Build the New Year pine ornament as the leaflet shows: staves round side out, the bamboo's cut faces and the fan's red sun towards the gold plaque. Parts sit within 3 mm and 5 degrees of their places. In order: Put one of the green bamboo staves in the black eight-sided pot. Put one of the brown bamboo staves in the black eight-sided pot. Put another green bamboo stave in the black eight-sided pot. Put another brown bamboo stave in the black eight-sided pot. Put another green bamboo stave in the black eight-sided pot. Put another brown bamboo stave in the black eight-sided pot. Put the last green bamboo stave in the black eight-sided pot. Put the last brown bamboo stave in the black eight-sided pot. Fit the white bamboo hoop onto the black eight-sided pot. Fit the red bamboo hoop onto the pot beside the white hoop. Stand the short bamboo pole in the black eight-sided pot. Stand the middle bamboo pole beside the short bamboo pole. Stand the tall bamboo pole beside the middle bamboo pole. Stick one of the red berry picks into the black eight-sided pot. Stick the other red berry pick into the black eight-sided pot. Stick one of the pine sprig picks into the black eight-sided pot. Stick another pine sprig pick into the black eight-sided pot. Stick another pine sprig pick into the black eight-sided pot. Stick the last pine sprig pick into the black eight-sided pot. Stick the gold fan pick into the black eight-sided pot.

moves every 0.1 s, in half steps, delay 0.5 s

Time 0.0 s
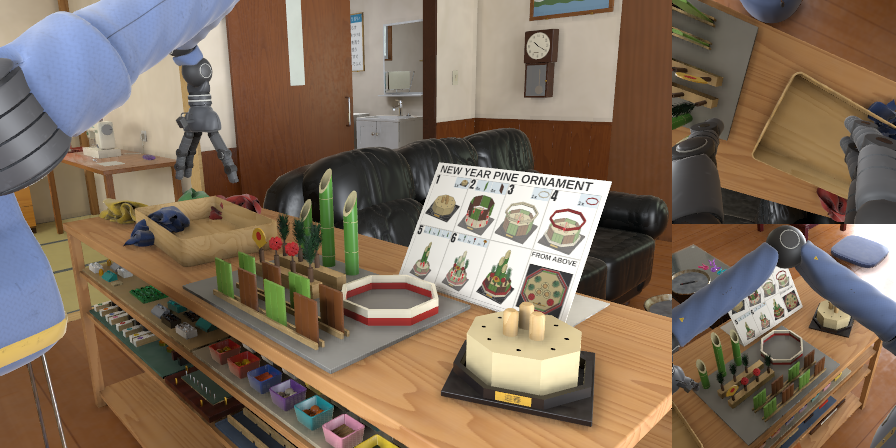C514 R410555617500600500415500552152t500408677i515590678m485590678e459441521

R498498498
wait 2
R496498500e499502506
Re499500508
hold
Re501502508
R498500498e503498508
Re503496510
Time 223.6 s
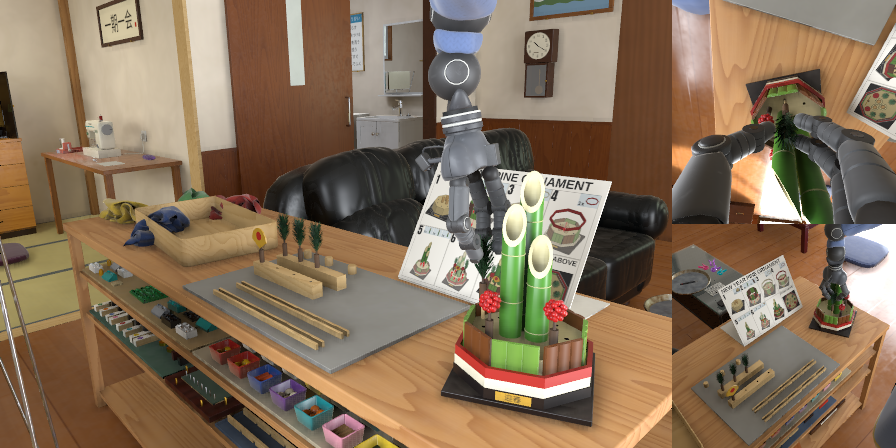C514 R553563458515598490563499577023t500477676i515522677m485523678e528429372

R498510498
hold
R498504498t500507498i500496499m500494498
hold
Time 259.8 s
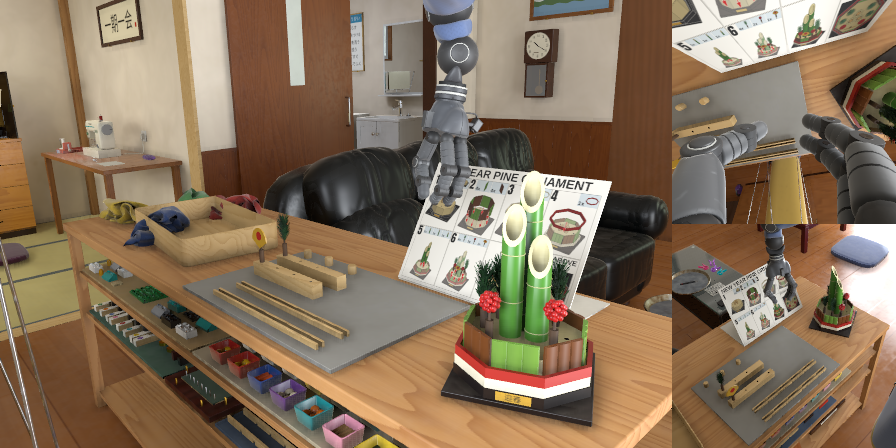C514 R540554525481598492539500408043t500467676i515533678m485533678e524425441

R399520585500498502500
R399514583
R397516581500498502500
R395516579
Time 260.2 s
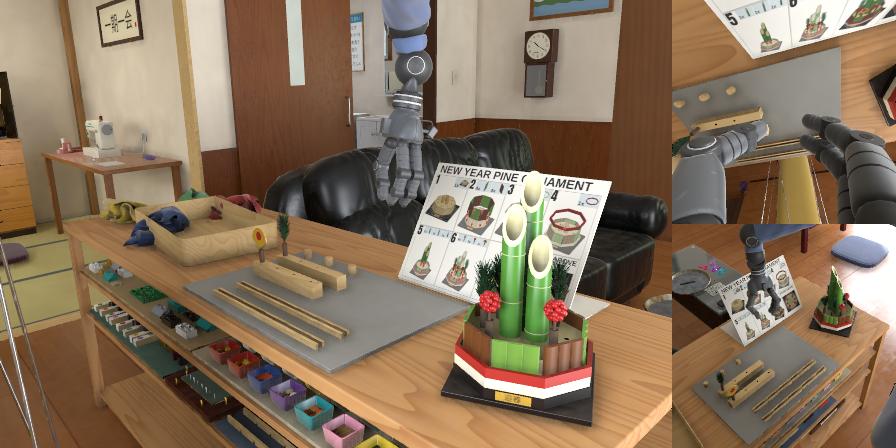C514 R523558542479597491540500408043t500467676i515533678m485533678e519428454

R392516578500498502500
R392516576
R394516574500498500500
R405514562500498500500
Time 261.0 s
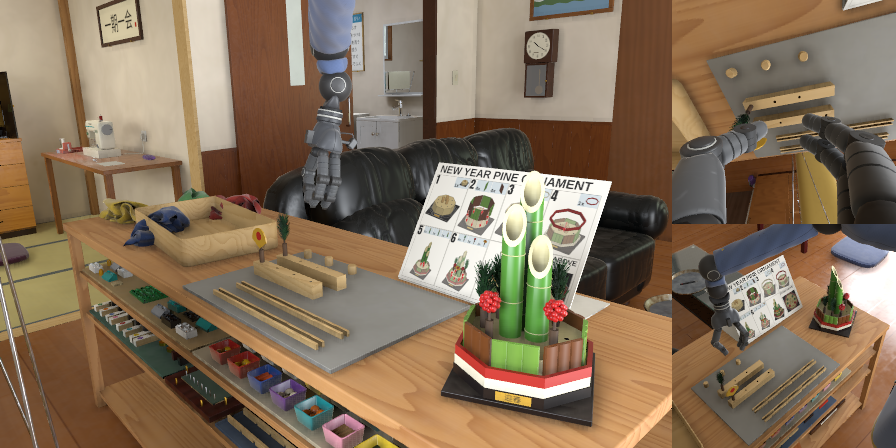C514 R477566579477597489543500410043t500467676i515533678m485533678e494440491

R492500505500500500500
hold
hold
R498498498
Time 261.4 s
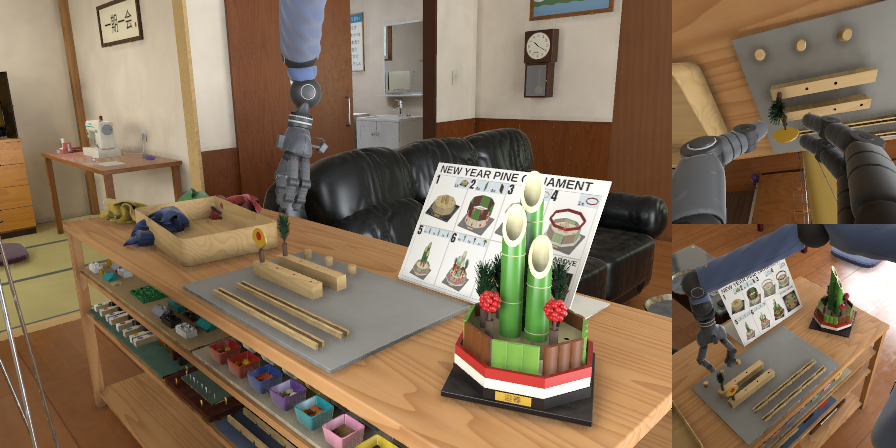C514 R463568589477597488544499410043t500467676i515533678m485533678e485442499

hold
R498498498
R498500498
hold
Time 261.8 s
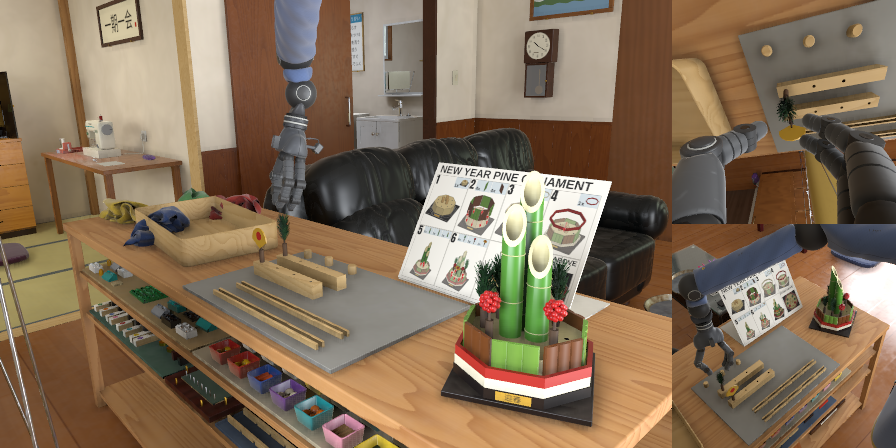C514 R461569590476596488544500410043t500467676i515533678m485533678e484443500

hold
hold
hold
hold
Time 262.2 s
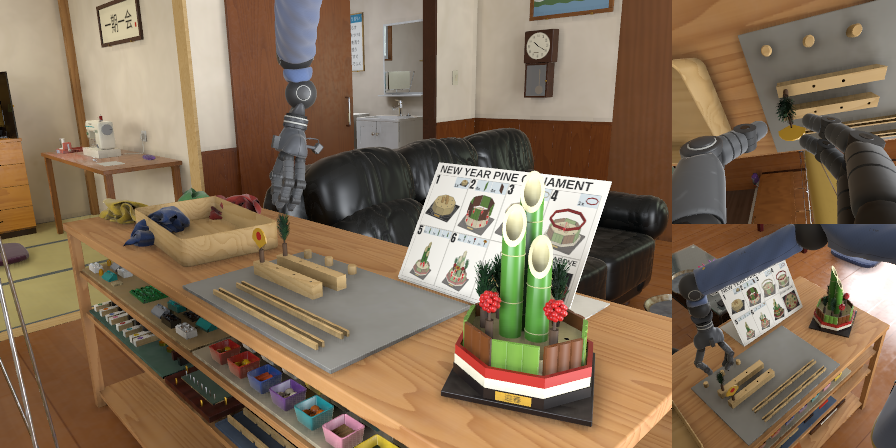C514 R461569590476596488544500410043t500467676i515533678m485533678e485443500

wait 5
R496514504
R499530506
R496542504
R498542502
R498534500
R498524500
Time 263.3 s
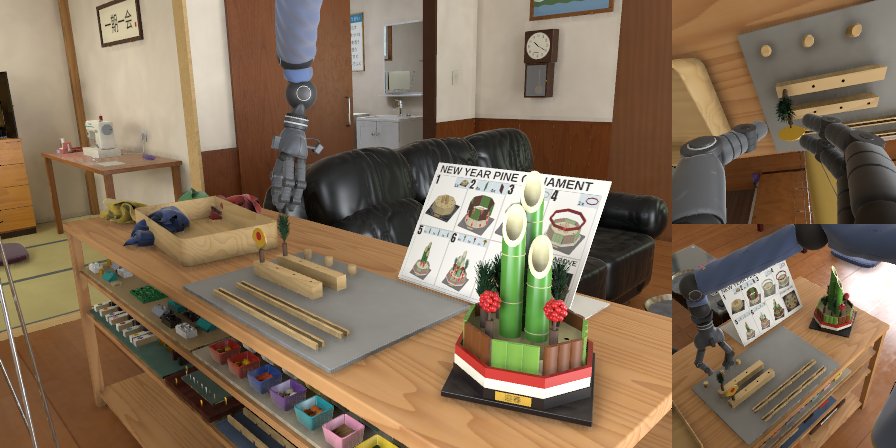C514 R461569589476596488544500410043t500467676i515533678m485533678e484443500

R498510500
hold
R498498500
Rt500503500i500497500m500496500
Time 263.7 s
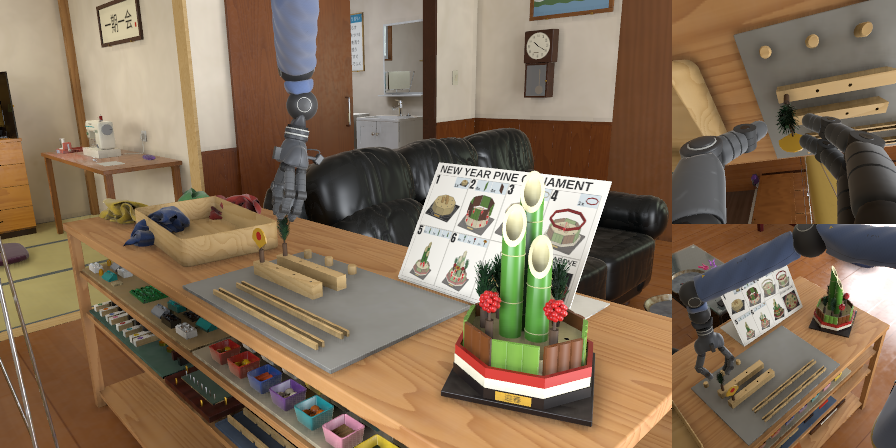C514 R461578590476596488544500410043t500467676i515533678m485533678e480449502

Rt500510500i500489500m500489500
Rt500504499i500497499m500497499
Rt500501500i500499500m500498500
Rt500504500i500496500m500496500
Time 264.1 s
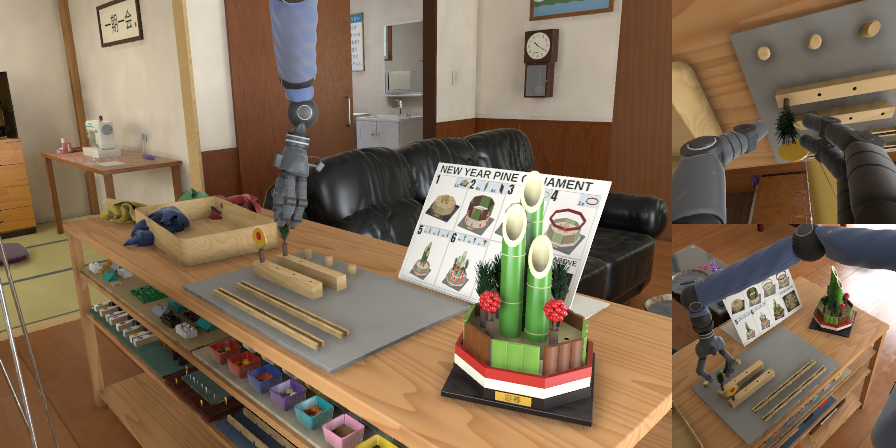C514 R462580590476596488544500410043t500467676i515533678m485533678e480450502

Rt500503501i500497501m500497501
Rm500496501
Rt500501500m500499500
Rt500509497i500493498m500493498
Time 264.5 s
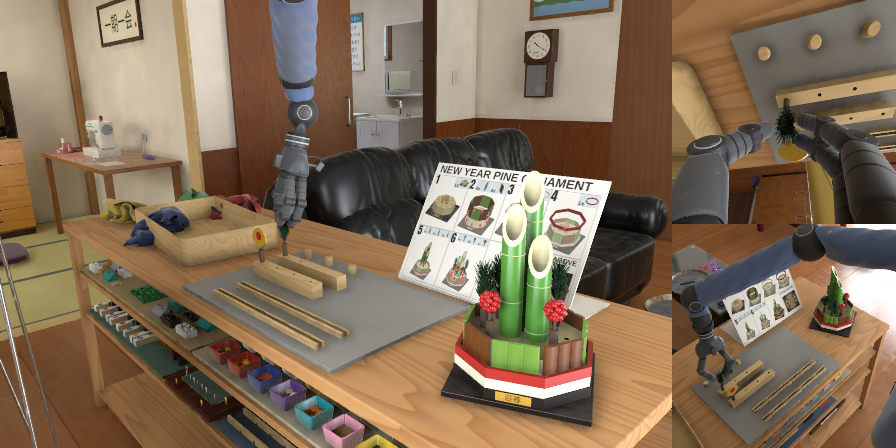C514 R462580590476596488544500410033t500472676i515528677m485527677e480450502

Rt500516494i500488496m500488496
Rt500516494i500487496m500487496
Rt500514495
Rt500512496i500489497m500489497
Ri500490497m500491497
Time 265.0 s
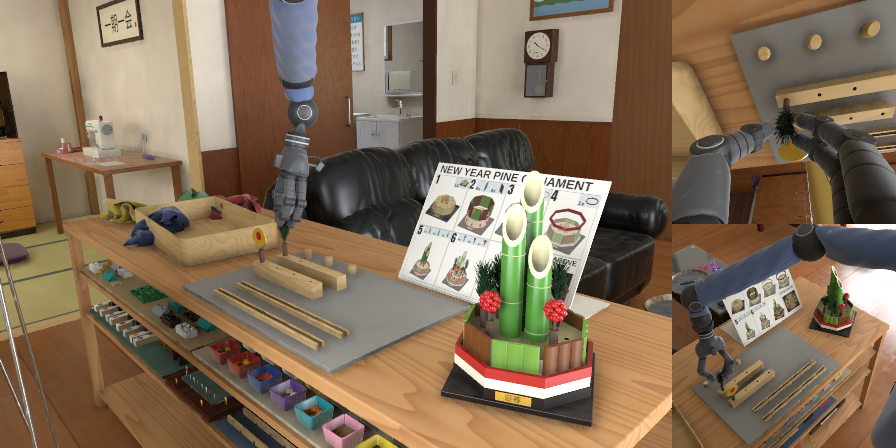C514 R462580590476596488544500410027t500475677i515525678m485524678e480450502

Rt500511496i500491497
R496494500t500510497i500492498m500492498
R496474500t500509497
R500450500i500493498m500493498
R512424495t500509497
R531414489500504500500
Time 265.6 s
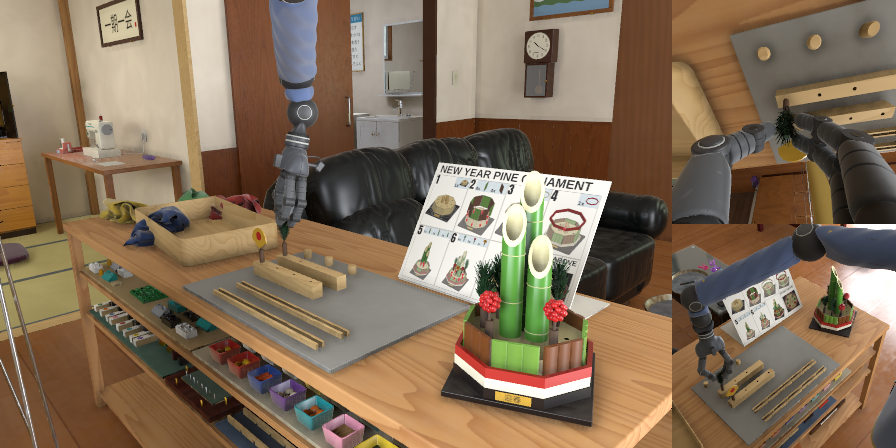C514 R462580590476596488544500410022t500477676i515523678m485522678e480450502

R568430478500508500500t500508498i500494498m500494498
R602460467498512502500
R621476461498514502500
R623480461500514500500t500507497e541482460
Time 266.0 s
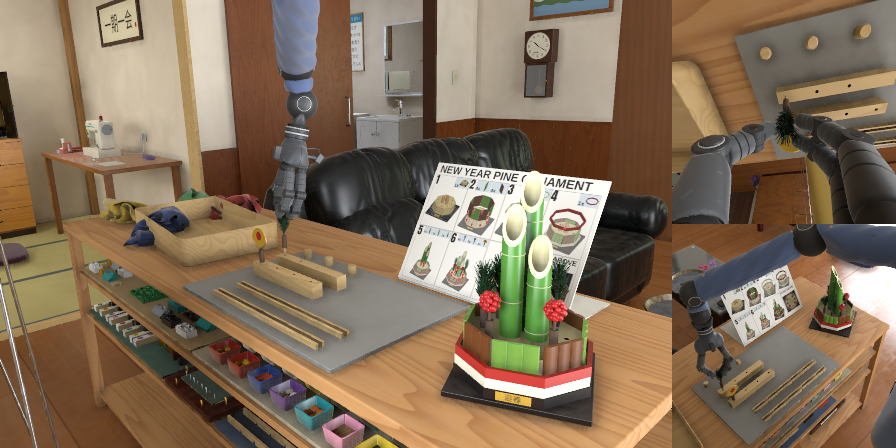C514 R462571590477597489544500410023t500477676i515523678m485522678e484444500

R621480461500514500500i500495498m500495498e533468467
R621478459500514500500t500506498e530472471
R618478454500514498500e529480467
R620478447500514498500t500509497i500493498m500493498e529488461
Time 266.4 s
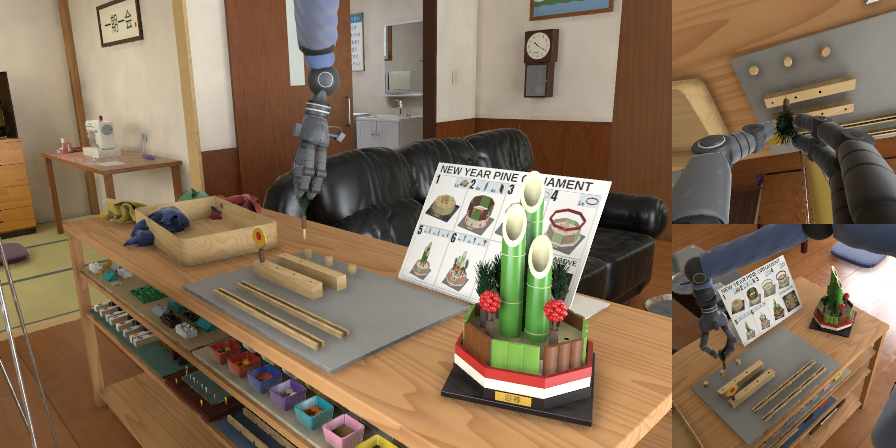C514 R482560584475596490537500407023t500477676i515523678m485522678e493437492

R613478440500514498500t500510497i500492498e531494459
R611480434498516498500e528500455
R606478428498516498500m500492498e530498453
R602480423500516500500e535496447
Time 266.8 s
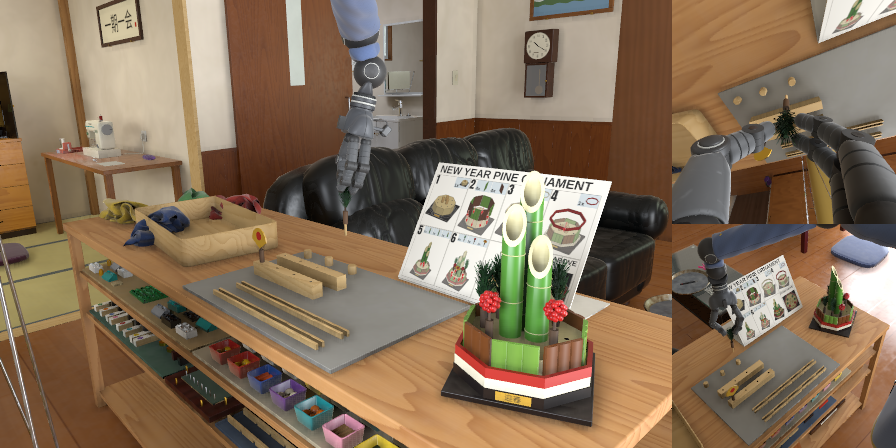C514 R508557576474596493527500404023t500477676i515523678m485522678e500431484

R597472419500516500500
R591474412500516500500t500508497i500493498m500493498
R586476408498516498500i500494498m500494498
R586476402498516498500t500507498
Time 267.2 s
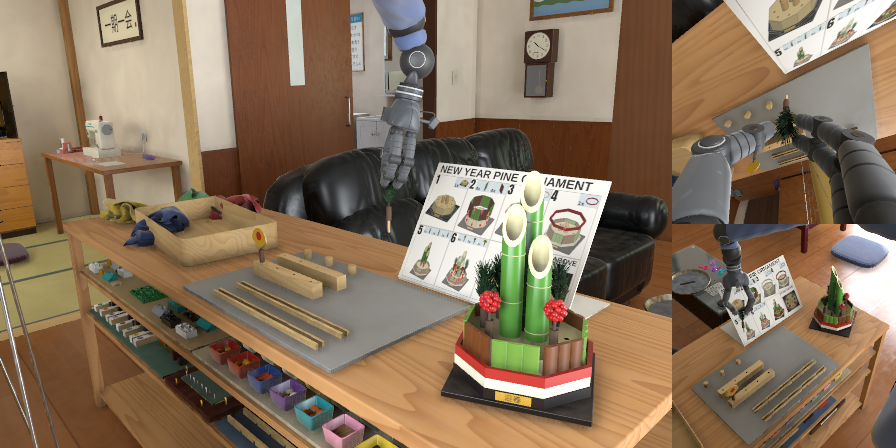C514 R532553562474597495516500401023t500477676i515523678m485522678e507430474

R580476401498516500500
R577476397500516500500
R573476395500516500500
R567476390500516500500m500495498
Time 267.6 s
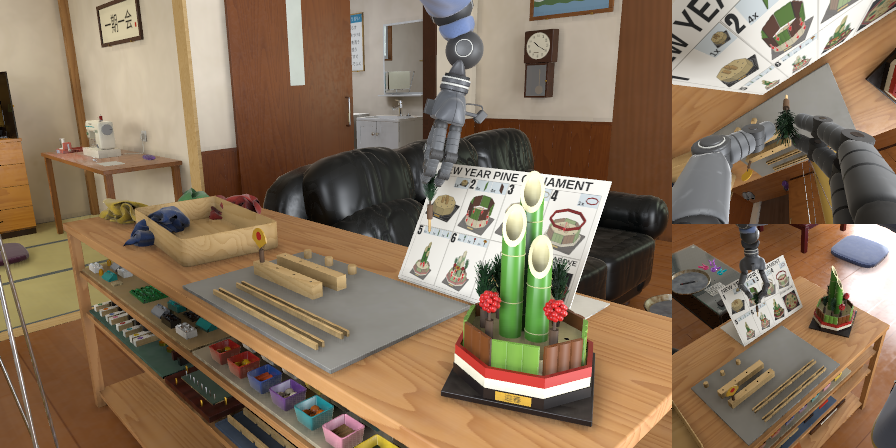C514 R551548547474596499506500400023t500477676i515523678m485522678e514427464

R558476386498516500500
R554476383498516500500
R546476380500516500500
R539476376500516500500
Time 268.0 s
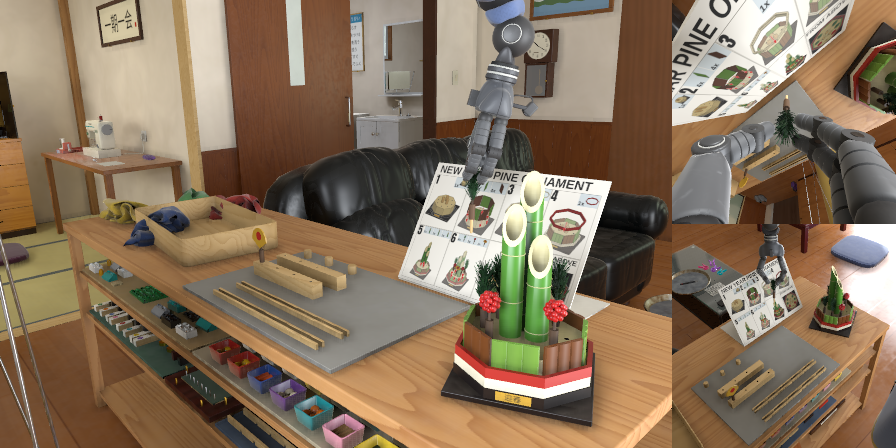C514 R571543523474596502492500400023t500477676i515523678m485522678e523423444

R533476373498514500500
R525478373498514500500
R521478372500514500500
R517480370500514500500
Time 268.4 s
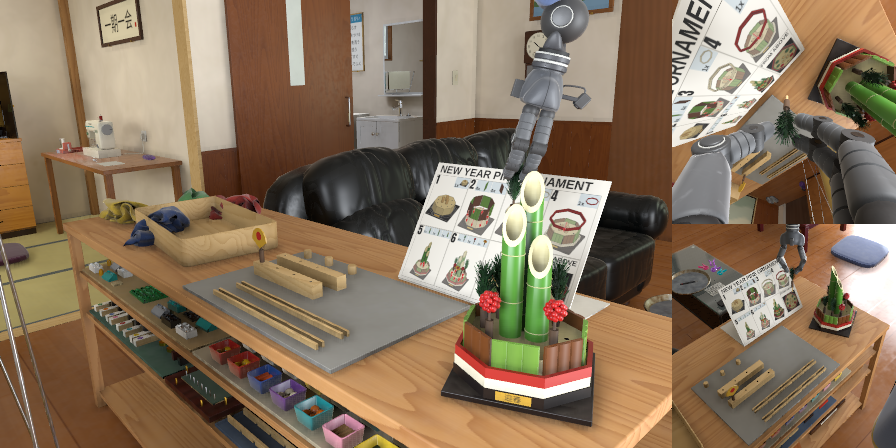C514 R583539499474596505481500402023t500477676i515523678m485522678e528420423

R511490373498514500500
R503506377498514500500
R485544403500512502500
R470578434500508502500e495540444
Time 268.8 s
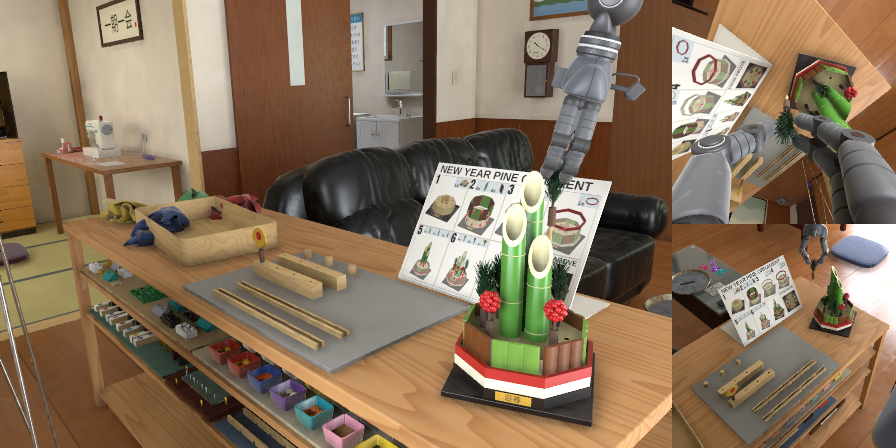C514 R590535472475597508470500405023t500477676i515523678m485522678e530417399

R462590473500504500500e496544472
R464580499e499542492
R471558509500502500500
R477540508
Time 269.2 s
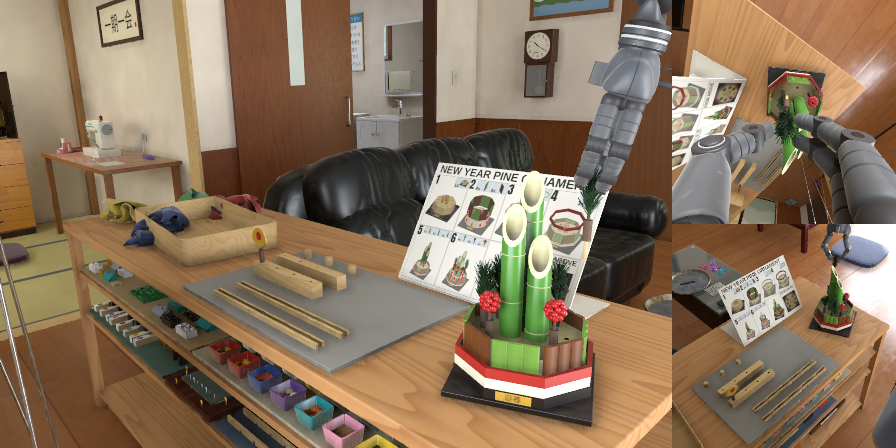C514 R592535450476597509462499408023t500477676i515523678m485522678e529416381

R488514505
hold
hold
hold
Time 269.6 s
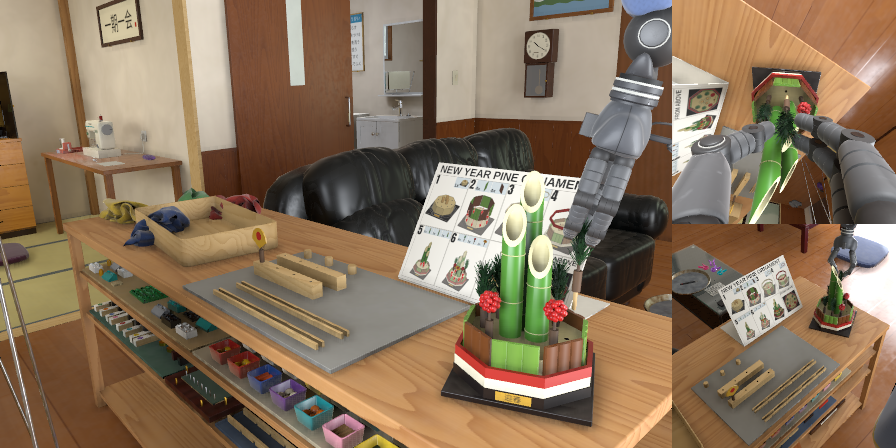C514 R585555445475596510459499409023t500477676i515523678m485522678e528425373

hold
hold
R496496500
hold
hold
